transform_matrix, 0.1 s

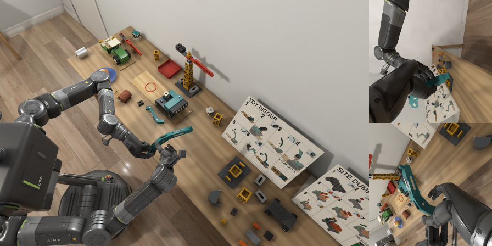R 572 94 293, -46 84 -29, 59 5 -80, 54, tips 15 12 124, 24 82 126, 6 81 126, -10 41 65, -21 39 58. L 515 101 232, 78 15 -61, -28 95 -13, 13, tips 15 -32 124, 24 -60 125, 7 -60 126, -10 -42 56, -22 -41 51. Base. Camera 652 -274 1138, 2 49 -87, 100 -3 0
right matrix: 0.663 0.593 -0.458 0.572 0.538 0.048 0.841 0.094 0.521 -0.804 -0.287 0.293; gripper: 0.054; thumb: 0.015 0.012 0.124; index: 0.024 0.082 0.126; middle: 0.006 0.081 0.126; ring: -0.010 0.041 0.065; little: -0.021 0.039 0.058
left matrix: -0.559 -0.281 0.780 0.515 -0.273 0.951 0.147 0.101 -0.783 -0.131 -0.608 0.232; gripper: 0.013; thumb: 0.015 -0.032 0.124; index: 0.024 -0.060 0.125; middle: 0.007 -0.060 0.126; ring: -0.010 -0.042 0.056; little: -0.022 -0.041 0.051
base: 0.000 0.000 0.000

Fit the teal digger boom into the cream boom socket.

right matrix: 0.663 0.592 -0.458 0.581 0.539 0.048 0.841 0.068 0.520 -0.805 -0.287 0.300; ring: -0.010 0.040 0.066; little: -0.021 0.039 0.059
left matrix: -0.536 -0.312 0.785 0.515 -0.293 0.940 0.173 0.102 -0.792 -0.137 -0.595 0.233; gripper: 0.001; thumb: 0.017 -0.053 0.117; index: 0.022 -0.050 0.121; middle: 0.005 -0.048 0.121; ring: -0.011 -0.043 0.056; little: -0.021 -0.041 0.051
